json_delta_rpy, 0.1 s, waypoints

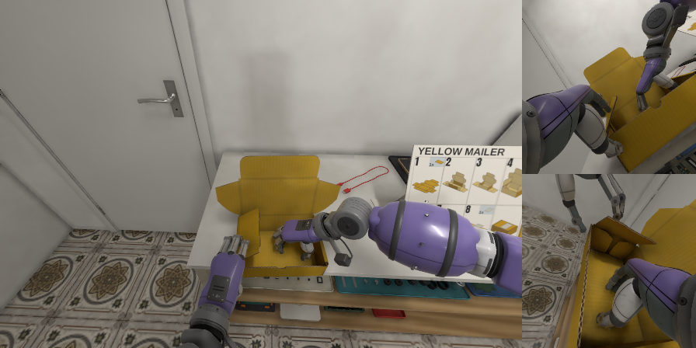R 448 -60 777, -3 1 -100, 32 95 0, 49, tips 15 14 124, 21 76 125, 4 80 124, -12 83 122. L 382 69 848, 67 -7 -74, -74 7 -67, 62, tips 15 -8 124, 21 -86 125, 4 -85 125, -12 -86 122. Base. Camera 171 7 1313, 75 6 -66, 8 -100 0

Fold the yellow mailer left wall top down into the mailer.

{"right": {"position": {"x": -0.9, "y": -1.4, "z": -12.6}, "rotation": {"roll": -0.1, "pitch": 0.4, "yaw": 0.0}, "grip": 0.55, "thumb": {"thumb_x": 0.0, "thumb_y": -0.5, "thumb_z": 0.1}, "index": {"index_x": 0.0, "index_y": 3.7, "index_z": 0.4}, "middle": {"middle_x": 0.0, "middle_y": 1.8, "middle_z": 0.9}, "ring": {"ring_x": 0.0, "ring_y": -0.1, "ring_z": 0.0}}, "left": {"position": {"x": 6.2, "y": -1.6, "z": -4.5}, "rotation": {"roll": 0.9, "pitch": 4.2, "yaw": -7.5}, "grip": 0.64, "thumb": {"thumb_x": -0.1, "thumb_y": 0.1, "thumb_z": 0.1}, "index": {"index_x": 0.3, "index_y": 0.9, "index_z": 0.1}, "middle": {"middle_x": 0.0, "middle_y": -0.2, "middle_z": 0.0}, "ring": {"ring_x": 0.0, "ring_y": -0.2, "ring_z": -0.3}}, "base": {"forward": 0.2, "left": -0.5, "turn_left": 0.0}}
